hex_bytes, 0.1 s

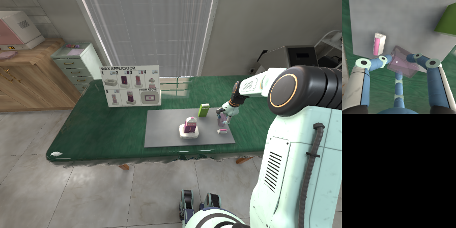R 350 621 434, 0 100 0, 16 0 99, 38, tips 0 -27 146, 24 14 146, -23 13 145. Base. Camera 1464, 0 79 61, 100 0 0

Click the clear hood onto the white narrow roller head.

7FA8027E0800800800D61800800800800800800800800800800800800
